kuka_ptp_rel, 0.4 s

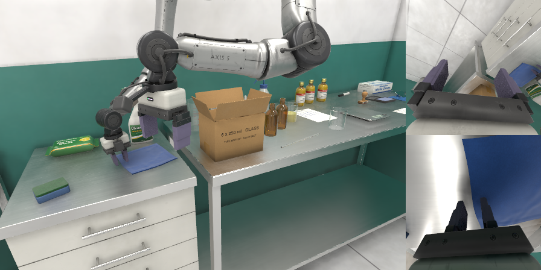R joints 5 2 0 55 4 -65 101, 358 -253 897, -8 2 -100, -97 22 8, 30. L joints 20 20 -33 92 27 -98 32, 469 185 1143, 0 0 -100, 0 -100 0, 94. Torso joints 769. Base. Camera 774 570 1340, -69 -62 -38, -66 75 -4

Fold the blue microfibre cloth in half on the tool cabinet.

R: PTP_REL {A1 1.81, A2 -0.13, A3 -0.10, A4 -4.35, A5 -0.49, A6 2.26, A7 0.18}
